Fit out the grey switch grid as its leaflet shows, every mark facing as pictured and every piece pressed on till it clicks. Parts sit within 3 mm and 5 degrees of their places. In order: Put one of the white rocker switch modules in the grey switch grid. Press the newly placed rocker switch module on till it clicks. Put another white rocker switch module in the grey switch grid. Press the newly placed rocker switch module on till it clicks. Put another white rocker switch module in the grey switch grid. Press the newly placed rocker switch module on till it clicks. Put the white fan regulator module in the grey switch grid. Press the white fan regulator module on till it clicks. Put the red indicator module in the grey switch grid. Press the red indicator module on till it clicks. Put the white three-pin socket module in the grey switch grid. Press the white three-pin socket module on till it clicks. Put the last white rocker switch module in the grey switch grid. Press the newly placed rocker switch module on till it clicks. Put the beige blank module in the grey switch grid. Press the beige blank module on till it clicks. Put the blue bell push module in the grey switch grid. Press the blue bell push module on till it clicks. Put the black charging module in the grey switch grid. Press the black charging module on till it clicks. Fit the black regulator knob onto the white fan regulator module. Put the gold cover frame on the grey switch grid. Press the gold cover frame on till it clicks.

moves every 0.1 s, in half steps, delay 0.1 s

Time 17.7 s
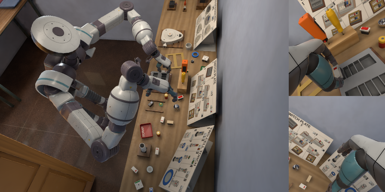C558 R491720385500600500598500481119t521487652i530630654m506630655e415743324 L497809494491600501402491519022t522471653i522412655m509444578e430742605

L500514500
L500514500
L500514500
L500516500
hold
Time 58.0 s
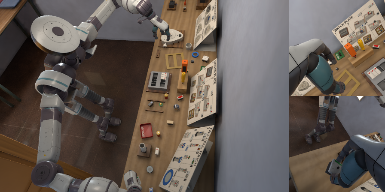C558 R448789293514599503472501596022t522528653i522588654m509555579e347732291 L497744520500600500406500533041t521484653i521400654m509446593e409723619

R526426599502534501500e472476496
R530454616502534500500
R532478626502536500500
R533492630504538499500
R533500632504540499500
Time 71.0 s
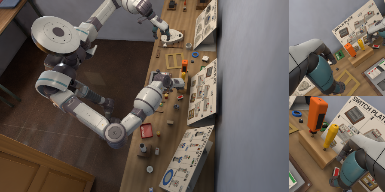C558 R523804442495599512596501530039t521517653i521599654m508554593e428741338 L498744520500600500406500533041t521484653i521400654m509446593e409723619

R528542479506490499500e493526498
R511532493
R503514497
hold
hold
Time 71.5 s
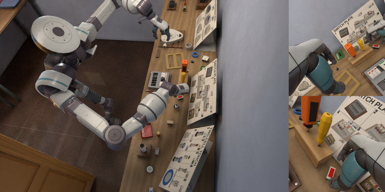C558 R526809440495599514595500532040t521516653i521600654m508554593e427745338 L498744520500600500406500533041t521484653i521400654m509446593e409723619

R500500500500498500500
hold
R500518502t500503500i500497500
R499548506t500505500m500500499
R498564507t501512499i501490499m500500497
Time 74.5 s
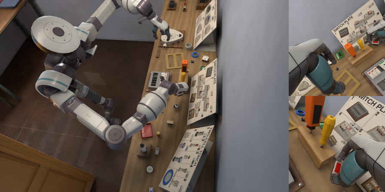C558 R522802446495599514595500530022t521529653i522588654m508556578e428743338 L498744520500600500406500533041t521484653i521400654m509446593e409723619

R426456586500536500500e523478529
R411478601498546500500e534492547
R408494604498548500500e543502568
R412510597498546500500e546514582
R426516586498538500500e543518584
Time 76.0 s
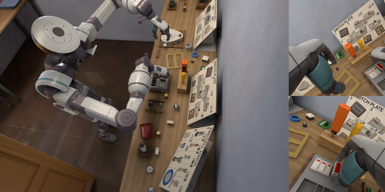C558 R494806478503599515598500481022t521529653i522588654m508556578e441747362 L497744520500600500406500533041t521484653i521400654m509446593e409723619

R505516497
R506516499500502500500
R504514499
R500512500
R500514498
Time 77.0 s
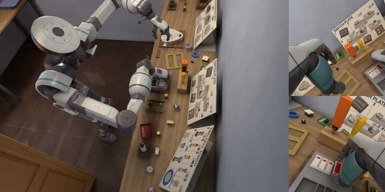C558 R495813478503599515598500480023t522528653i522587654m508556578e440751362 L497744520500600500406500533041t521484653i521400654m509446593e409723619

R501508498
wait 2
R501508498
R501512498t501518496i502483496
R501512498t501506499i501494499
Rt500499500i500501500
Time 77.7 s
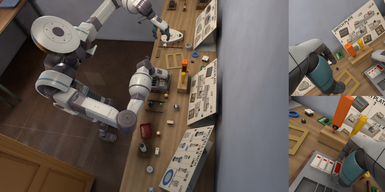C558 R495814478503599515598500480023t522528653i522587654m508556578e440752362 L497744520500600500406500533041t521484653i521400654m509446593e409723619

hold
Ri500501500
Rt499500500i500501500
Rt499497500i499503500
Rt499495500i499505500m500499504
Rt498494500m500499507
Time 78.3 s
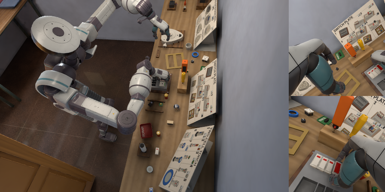C558 R495814478503599515598500480028t522525653i522592654m508555579e440752362 L497744520500600500406500533041t521484653i521400654m509446593e409723619

Rt499494500m500501509
R500500500t499495500m500500508
R500474498t499495500i500501500m500500507
R497450497498500500500t499498500m500499505
R482454502494500510500t500501500m500500503e511464510
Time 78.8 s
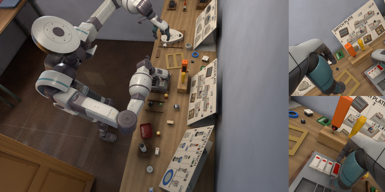C558 R494808477502599514598501479036t521518653i522595654m508554592e440749362 L498744520500600500406500533041t521484653i521400654m509446593e409723619

R465478508488498519500t500503500m500500502e516466525
R458492512483498523500
R460498512485498522500
R475510508489498515500
R492520502496500507500
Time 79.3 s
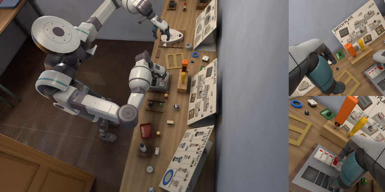C558 R485807479486599503597514480033t521521653i522595654m508554593e444744369 L498745520500600500406500533041t521484653i521400654m509446593e409723619

R500524498
R501526498
R500530498
R500532498i499504501
R500526498
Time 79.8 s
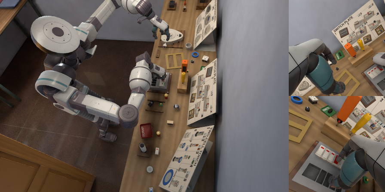C558 R486810479488599503597513480031t521521653i522591654m508554593e444747369 L497744520500600500406500533041t521484653i521400654m509446593e409723619

Ri499505502
R498522499
Ri499506502
R498520499i499507501 L511504502
R500504498i499508501e500494500 L536520504
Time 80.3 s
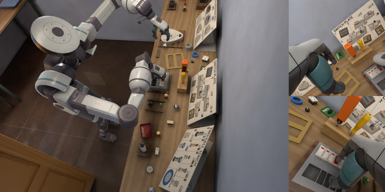C558 R485810479488599503597512480032t521521653i522592655m508554593e444747369 L498745520500600500406500533041t521484653i521400654m509446593e409723619

R501480496i499508501e501480498 L568540508500502502500
R503444485499496504500t501496500i499511500e498466484 L594558515500504502500
R497416470500488500500t500494500i500504499e491452463 L609568519500506500500
R490406439499480496500i500501499e476440424 L609568519500506498500
R484410407501472494500i501498499e454444392 L607568518500506498500
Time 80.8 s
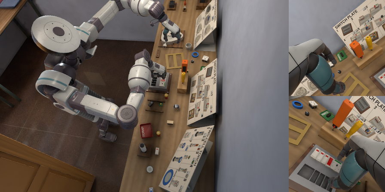C558 R484792470489599501599511490041t521516653i521602655m508554593e441737361 L524761524498600500407498537041t521484653i521400654m509446593e419727614

R485422386501466494500e432456368 L612568514501506496500
R488430382500462492500i500499500e419466369 L621568514501506496500
R490440381500462492500e408474372 L619576517501506498500
R493442384502464493500e399480378 L614578522501506498500
R493446393502468493500e398484393 L612574521499506496500
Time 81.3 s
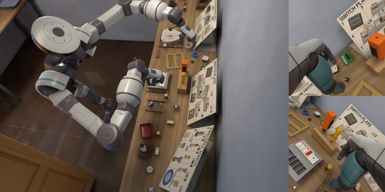C558 R482776442496600499598504520041t521515653i521600654m508554593e419728327 L552777528498600500409499542041t521484653i521400654m509446593e434733602

R491454403503472495500e407492413 L611578517499506496500
R493462417503478497500e421492435 L610576515501504496500
R494470433501486498500e434490448 L608578515501504498500
R497484462502492500500e463494474 L595576512501504498500
R499496488 L576576509501504498500
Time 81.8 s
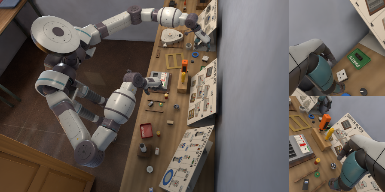C558 R479767422500600500593500538041t521515653i521600655m508554593e401725311 L582800532498600499412499547041t521484653i521400654m509446593e451741581

L551572506
L528562504
L511538502
hold
hold
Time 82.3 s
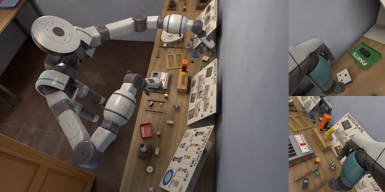C558 R480767423500600500593500538041t521515653i521600655m508554593e400725311 L587810533499600500412499548041t521484653i521400654m509446593e456747572

hold
R502500500 L499530502500502498500t500499500i500502500
L497558505i500501500e498522499
L499564504t501493500i501507500m500500498
R500500500 L500548502t500499500i500501500m499500500
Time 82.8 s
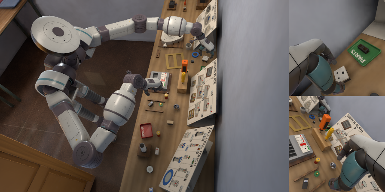C558 R480767423500600500593500537041t521515653i521600655m508554593e400725311 L587819533500600500413500549038t521482653i521402654m509446593e456751571

L500528500t500499500i500502500
Lt499500500m500500501
Lt500499500
Li500501500
Lt500496500i500505500
Lt500493500i500508500
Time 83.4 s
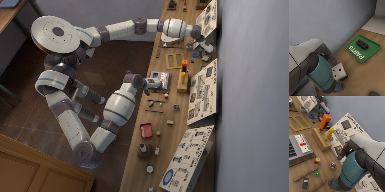C558 R480767422500600500593500537041t521515653i521600655m508554593e400725311 L587822533500600500413500548035t521480653i522404654m509446593e456753570

Lt500490500i501510500
Lt500494500i501506500
Lt501496499i501505499m500500499
Lt501488497i501512497m500500496
Lt502480495i503521495
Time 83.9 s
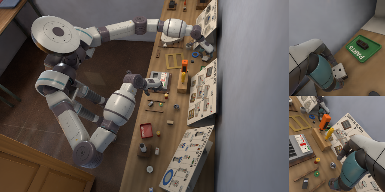C558 R480767422500600500593500537041t521515653i521600655m508554593e400725311 L587822533500600500413500548024t521473653i523412654m509446592e456753570

L500498500t502479495m500500496
L498486500t501478495i503522495m500500496
L498468500t502478495m500500496
L500448500m500500496
L502440500m500500496
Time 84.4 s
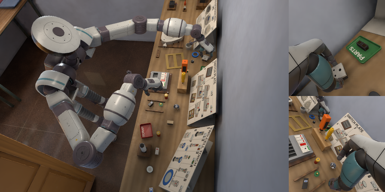C558 R480767423500600500593500537041t521515653i521600655m508554593e400725311 L587818533500600500413500548022t521472653i522413654m509446585e455750572

L502458500
L500486500m500500496
hold
hold
Lm500499498
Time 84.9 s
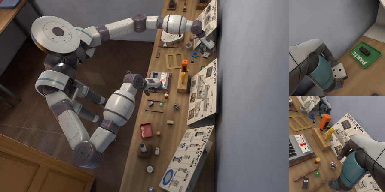C558 R480767422500600500593500537041t521515653i521600655m508554593e400725311 L587811533500600500413500548022t521472653i522413654m509446580e455748572

hold
L493482496
L481452488500498500500e487470530
L459438483500488500500
L429450478500474500500
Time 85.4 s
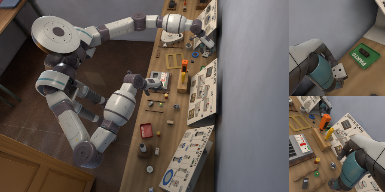C558 R480767422500600500593500537041t521515653i521600655m508554593e400725311 L583803531501600500411501545023t521472653i522413654m509445578e452743579

L410468474500464500500
L405480471498458500500e446490568
L406490469499454502500e455496552
L404498467499450502500e464496539
L395500463499444502500e472498529
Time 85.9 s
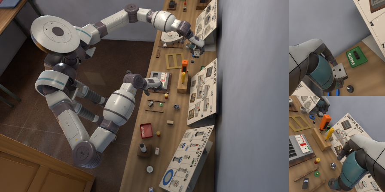C558 R479767423500600500593500537041t521515653i521600655m508554593e400725311 L560798525501600500401501512023t521472653i522413654m509445578e439740596

L386498463499438502500e482498519
L385498459500434502500e499500502
L389496459501434504500e513504487
L388502455501434504500e525510474
L387506457501432504500e531516466
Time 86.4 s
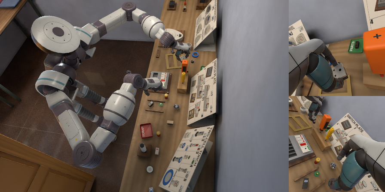C558 R479767423500600500593500537041t521515653i521600655m508554593e400725311 L531797515502600498410501456023t521472653i522413654m509445578e437741598

L387504457501432504500e540518453
L391496456501436506500e546502450
L402498460503446505500e546482450
L415504465503454505500e543460455
L420508468501458506500e541434455
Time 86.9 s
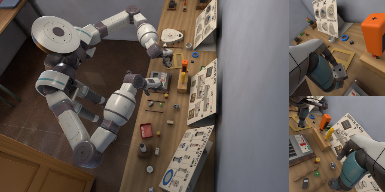C558 R480767422500600500593500537041t521515653i521600655m508554593e400725311 L502798505504600498447501415023t521472653i522413654m509445578e446739588

L414512465501458506500e542422451
L410514466501458504500e539426448
L423526471501468506500e533446449
L448536480501480506500e525462459
L475534490501490506500e517474469
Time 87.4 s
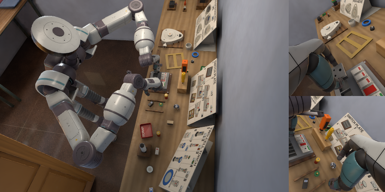C558 R479767422500600500593500537041t521515653i521600655m508554593e400725311 L481803497504600499478500402023t521472653i522413654m509445578e454723577

L493520496e510482481
Le504484493
L500502500
hold
hold
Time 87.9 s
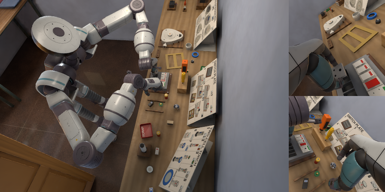C558 R480767422500600500593500537041t521515653i521600655m508554593e401726311 L479806496502600500481500402023t521472653i522413654m509445578e456720575

hold
hold
L499506496e503494495
L499512494e506492484
L499516494e507488486
L499516496e505490488
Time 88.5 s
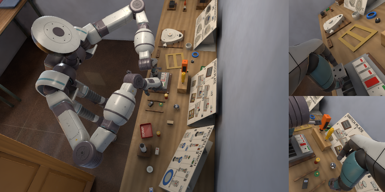C558 R480767422500600500593500537041t521515653i521600655m508554593e400725311 L479809495502600500481500402023t521472653i522413654m509445578e457719572

L500514498e504496491
L500510500e502502493
L499514502e501504498
L499514502
L500514502
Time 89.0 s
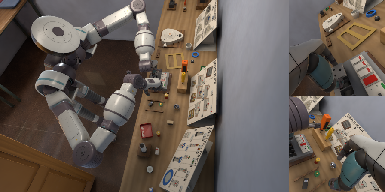C558 R479767422500600500593500537041t521515653i521600655m508554593e400725311 L479811495502600499481500402022t521472652i522413654m509445578e457718572

hold
hold
L499500502
L499488502
L500480500
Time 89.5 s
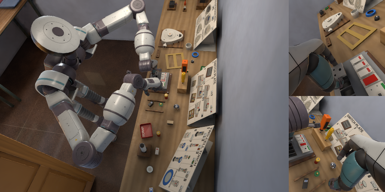C558 R480767422500600500593500537041t521515653i521600655m508554593e400725311 L479810495502600499481500402022t521472652i522413655m509445578e457718572

L500472500
L500480500
L500490500
hold
hold
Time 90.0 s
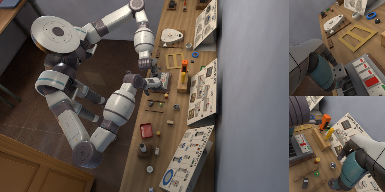C558 R480767422500600500593500537041t521515653i521600655m508554593e400725311 L479806495502600500481500402022t521472652i522413655m509445578e456716573

hold
hold
L498504500505500497500e507488486
L498510500509500496500e512482474
L500510500e509480479
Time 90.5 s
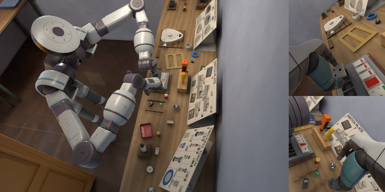C558 R480767423500600500593500537041t521515653i521600655m508554593e400725311 L479807496504600503481504402022t521472652i522413655m509445578e458714570

L500510500e505484486
L499512502e502494493
L502512500
L500516500
L498516499
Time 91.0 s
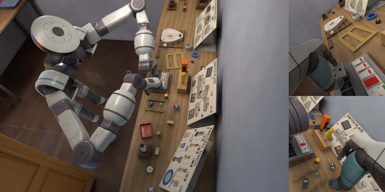C558 R480767423500600500593500537041t521515653i521600655m508554593e400725311 L479811496504600504481504402022t521472652i522413655m509445578e459713568

L500514498
L500514500
L500508502
hold
hold
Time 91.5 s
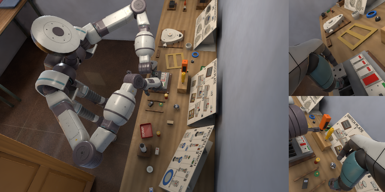C558 R480767422500600500593500537041t521515653i521600655m508554593e400725311 L479813495504600504481504402023t522472652i522413655m509445578e459715567

L500504502
L500508502t502484497i502517496
Lt501494499i501506499
Lt500500499i500499500
Lt500500499
Lt500500499i500499500
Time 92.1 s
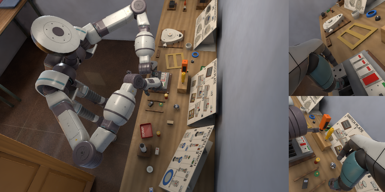C558 R480767422500600500593500537041t521515653i521600655m508554593e400725311 L479814496504600504481504402025t521474652i522412655m509445578e459715567

Lt500500501i500499500
Lt500502501i499497500
Lt500505501i499494500m500501504
Lm500500507
Lt500502500m500499509
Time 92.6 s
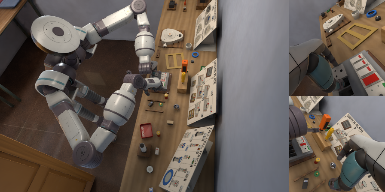C558 R480767423500600500593500537041t521515653i521600655m508554593e400725311 L479814496504600504481504402032t521478653i521406655m509445582e459715567

L500496500m500500508
L502474501m500500507
L502454500m500501505e492472510
L498462484491502504500e492478508
L495484468481500507500e492492516
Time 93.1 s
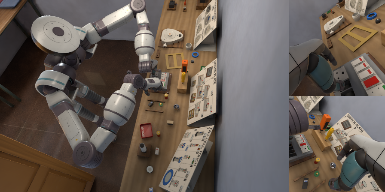C558 R480767423500600500593500537041t521515653i521600655m508554593e400725311 L479808495504600503481504402033t521479653i521405655m509445592e458712569

L495498460475500508500
L495502460476500510500
L497510472483500506500
L498522490
L498524499
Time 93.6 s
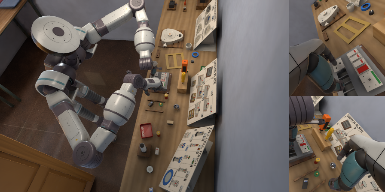C558 R480767422500600500593500537041t521515653i521600655m508554593e400725311 L477809486497599486481485403033t521479653i521405655m509446592e457715571

L498520500
L498520500
L498524500
L500526500
Li500498501
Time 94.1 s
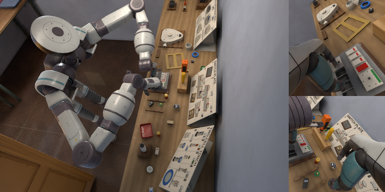C558 R479767423500600500593500537041t521515653i521600655m508554593e400725311 L477811486499599487481487403032t521479653i522407654m509446592e458716570

hold
Li500497501
R505504495 L500520498i499496501
R504514464500492500500 L500504498e495496505
R502524430500482500500 L500484500495502503500t500502500i499494501
